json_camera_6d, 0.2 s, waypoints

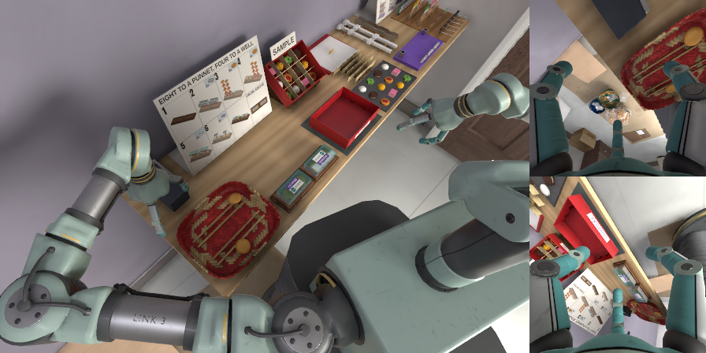R 460 -155 911, -36 16 92, -31 91 -28, 89, tips 0 -53 147, 45 26 147, -46 26 146. L -268 72 759, -5 52 85, 73 -56 39, 136, tips 0 76 147, 66 -39 147, -66 -38 147. Base. Camera 873, 5 -53 -85
{"right": {"position": [0.460, -0.155, 0.911], "rotation": [0.878, 0.388, 0.280, -0.311, 0.907, -0.284], "gripper": 0.089, "thumb": [0.000, -0.053, 0.147], "index": [0.045, 0.026, 0.147], "middle": [-0.046, 0.026, 0.146]}, "left": {"position": [-0.268, 0.072, 0.759], "rotation": [-0.682, -0.640, 0.354, 0.730, -0.564, 0.386], "gripper": 0.136, "thumb": [0.000, 0.076, 0.147], "index": [0.066, -0.039, 0.147], "middle": [-0.066, -0.038, 0.147]}, "base": [0.000, 0.000, 0.000]}

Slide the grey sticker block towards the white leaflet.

{"right": {"position": [0.460, -0.155, 0.911], "rotation": [0.878, 0.388, 0.280, -0.311, 0.907, -0.284], "gripper": 0.090, "thumb": [0.000, -0.053, 0.147], "index": [0.045, 0.027, 0.147], "middle": [-0.046, 0.027, 0.147]}, "left": {"position": [-0.259, 0.084, 0.743], "rotation": [-0.679, -0.639, 0.362, 0.733, -0.561, 0.385], "gripper": 0.137, "thumb": [0.000, 0.077, 0.147], "index": [0.066, -0.039, 0.147], "middle": [-0.065, -0.039, 0.146]}, "base": [0.000, 0.000, 0.000]}
